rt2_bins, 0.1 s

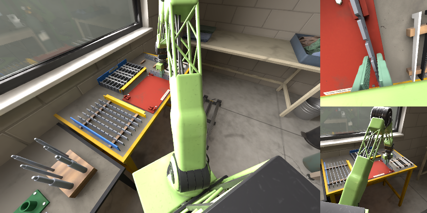R 769 -248 24, 0 -1 -100, 56 -83 1, 18. Base. Camera 9 159 627, 58 -30 -76, -46 -89 0

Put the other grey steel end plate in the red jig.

0 128 128 129 128 128 128 211 128 128 128
